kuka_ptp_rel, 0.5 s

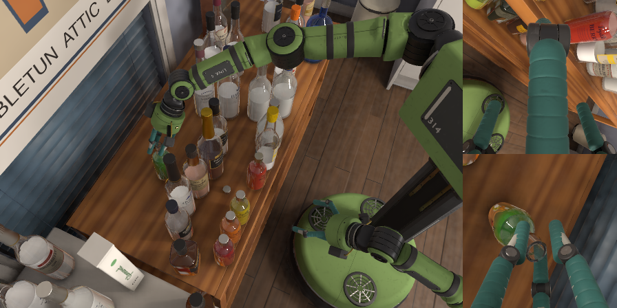R joints 76 34 -100 30 -63 42 -123, 702 -369 165, 50 17 -85, 81 27 53, 24. L joints 2 27 -43 122 -151 58 -100, 368 -20 124, 37 -63 -68, 34 -59 73, 100. Torso joints 798. Camera 682 211 1071, -17 -46 -87, -94 35 0

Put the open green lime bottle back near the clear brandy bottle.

R: PTP_REL {A1 0.12, A2 0.50, A3 -0.25, A4 1.07, A5 -0.33, A6 -0.54, A7 0.64}
R: GRIP(42.6)
L: PTP_REL {A1 -0.03, A2 0.06, A3 0.03, A4 0.05, A5 0.03, A6 -0.02, A7 0.00}
